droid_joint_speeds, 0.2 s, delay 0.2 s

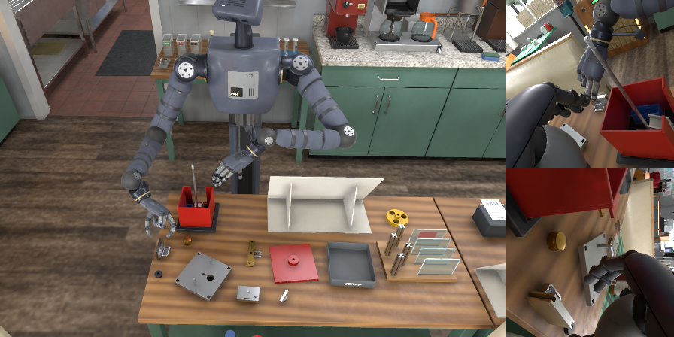R joints 16 27 -1 82 68 -67 -109, 589 -299 867, 61 -3 -79, 5 100 0, 61, tips 15 11 125, 24 89 125, 6 86 125, -10 40 66, -22 39 60. L joints 55 34 -75 120 47 -49 26, 427 -51 1004, 6 -27 -96, -49 83 -26, 96, tips 15 12 123, 21 -106 124, 4 -106 125, -13 -107 122, -28 -104 102. Torso joints 781. Base. Camera 1528 59 2000, -76 -1 -65, -2 100 1

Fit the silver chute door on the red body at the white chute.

[0.12, -0.10, -0.05, -0.45, 0.06, 0.15, -0.34, 0.56, 0.000, 0.015, 0.000, 0.000, -0.008, 0.000, 0.000, 0.000, 0.000, 0.000, 0.000, 0.000, 0.000, 0.000, 0.000, 0.00, 0.00, 0.00, 0.01, -0.01, 0.00, 0.01, 0.00, 0.000, 0.000, 0.000, 0.000, 0.000, 0.000, 0.000, 0.000, 0.000, 0.000, 0.000, 0.000, 0.000, 0.000, 0.000, 0.000, 0.000, 0.000, 0.00]
